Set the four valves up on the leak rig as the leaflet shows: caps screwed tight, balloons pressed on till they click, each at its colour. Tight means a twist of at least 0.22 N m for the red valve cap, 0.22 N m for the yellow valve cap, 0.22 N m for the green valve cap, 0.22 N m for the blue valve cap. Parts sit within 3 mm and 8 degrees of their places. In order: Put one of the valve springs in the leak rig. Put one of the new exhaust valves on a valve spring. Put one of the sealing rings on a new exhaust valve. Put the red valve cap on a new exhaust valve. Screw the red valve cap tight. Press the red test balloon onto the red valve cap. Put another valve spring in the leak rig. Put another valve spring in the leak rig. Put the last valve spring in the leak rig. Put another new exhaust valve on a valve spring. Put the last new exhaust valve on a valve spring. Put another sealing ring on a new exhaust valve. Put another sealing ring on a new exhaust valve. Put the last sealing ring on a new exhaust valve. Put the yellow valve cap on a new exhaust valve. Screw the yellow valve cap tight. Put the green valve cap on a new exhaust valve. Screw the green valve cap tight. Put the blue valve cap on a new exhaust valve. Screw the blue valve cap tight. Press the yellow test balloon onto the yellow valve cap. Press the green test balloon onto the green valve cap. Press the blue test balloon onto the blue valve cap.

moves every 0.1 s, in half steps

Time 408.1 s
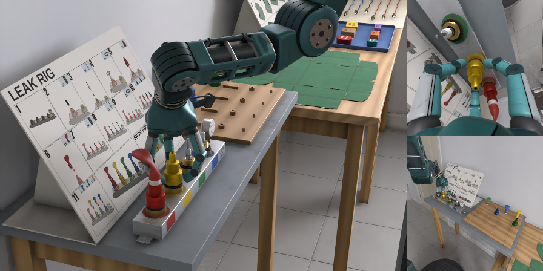C525 R487635502501600500525500403039t500472652i524514652m476514653e547571518

R500500500500426500500
R500500500499426502500
R499500502499426502500
R499500502500426500500
R500500500500426500500
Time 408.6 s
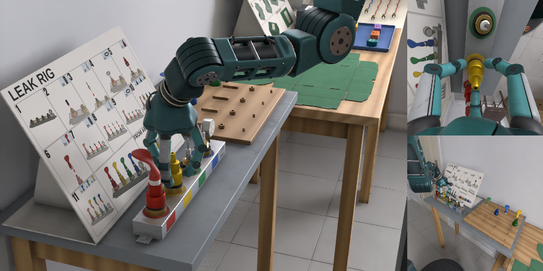C525 R486635502501600500579500439040t500472652i524514652m476514653e557576524

R500502500500426500500
R500500500499426502500
R499500502497426501500
R500500500498424499500
R499500502500430500500
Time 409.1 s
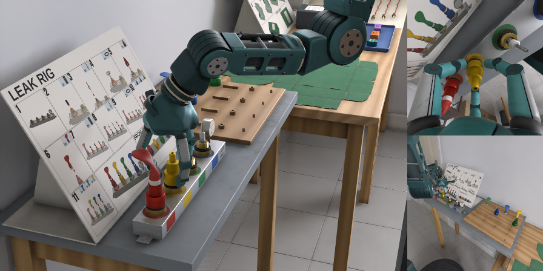C525 R486635502501600500600499500040t500472652i524514652m476514653e563579529

R499498502499454502500
hold
R500500500
hold
Rt500502500i498499500m503498500
Rt500504500i496497500m505497500
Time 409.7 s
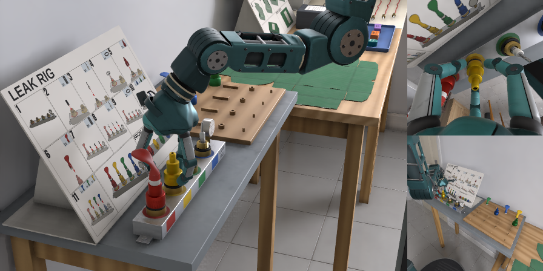C525 R486635502500600500599500514038t500473652i524514653m477513653e565579531

hold
Rt500504500i496497500m501500499
Rt500504500i495497500m500500499
Rt500504500i500500499
Rt500503499i494496497m509495497
Rt500511495i484491492m519489492
Rt500514493i480488489m522487489
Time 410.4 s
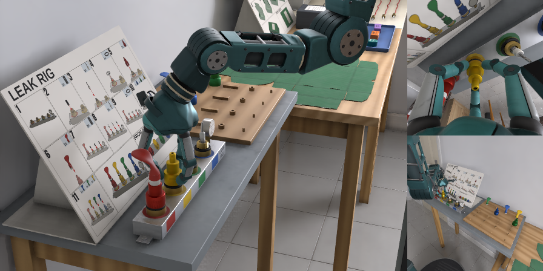C525 R486635502500600500599500514030t500478652i520511652m479512652e565579531

hold
hold
hold
R500500500500528500500
R502500501500558500500i481490490
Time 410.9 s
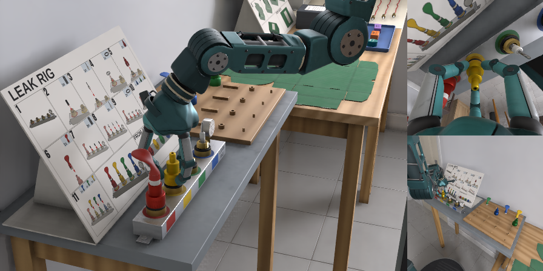C525 R486635502500600499600500507028t500478652i519511652m480512652e564579531

R500500500502574501500
R500500500503576499500
R500500500501576498500
R500500500500574500500
R500500500500574500500
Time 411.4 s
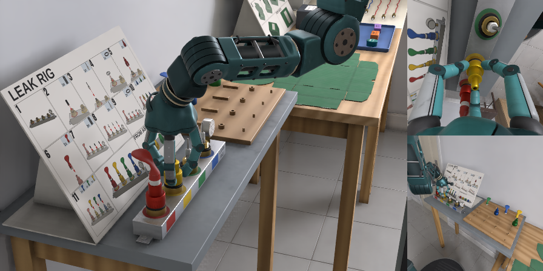C525 R487635502500600500580500440028t500478652i519511652m480512652e559577525

R500500500500574500500i482490491
R500500500501576498500
R500500500501574498500t500515493i479489489m522487488
R500500500500574500500t500513494i482490491m520489490
R500500500500574500500
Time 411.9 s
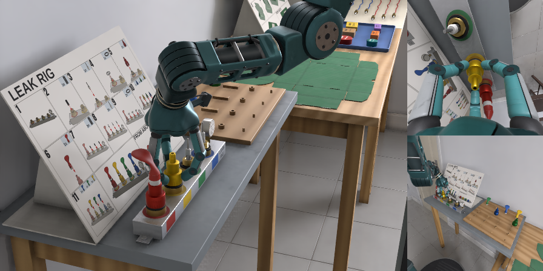C525 R487635502499600500526500403028t500478652i519511652m480512652e549572519

R499500502500574500500t500514493i481490490m521488489
R499500502501570498500t500514494i482490491m519489490
R499500502501546498500t500514493i481490490m521488489
Rt500516492i478488488m523487487
Rt500514494i480489490m521488489
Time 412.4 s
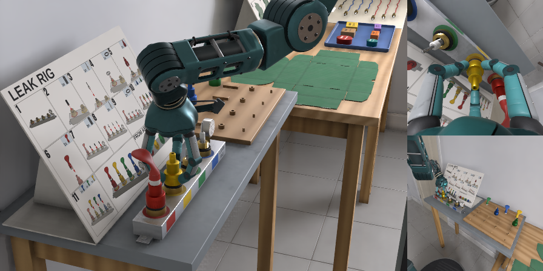C525 R487635502500600500486501401028t500478651i519511652m480512652e541568516

Rt500516492i478488488m523487487
Rt500513494i482490491m519489490
Rt500505498i494497497m507496497
Rt500499500i501500500m499500500
Rt500499500i501501500
Rt500498500i501501500m499501500
Rt500498500i501501500m498501500
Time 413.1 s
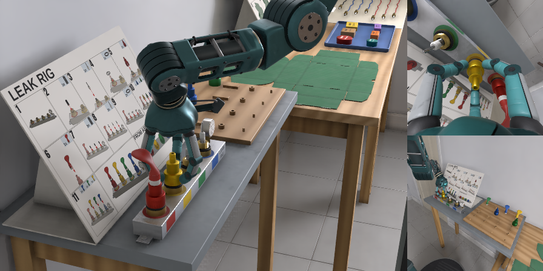C525 R487635502500600500486500401033t500476652i522512653m478513653e541568516

Rt500497500i502501500m498501500
Rt500499500
hold
Rt500499500i501501500
hold
Rt500498501i501501500m499500500
R500500500500496500500
R500500500500472500500
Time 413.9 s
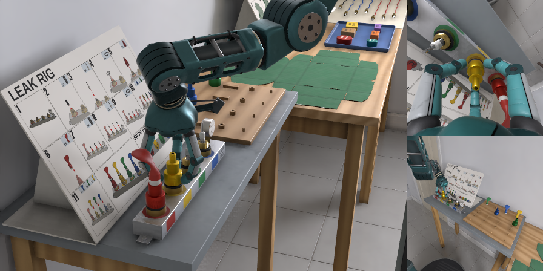C525 R487635502500600500486500401039t500473652i524514653m476514653e541568516

R500500500500444500500t500499500
R500500500500428500500
R502500501499426502500
R502500501499426502500
R500500500500426500500
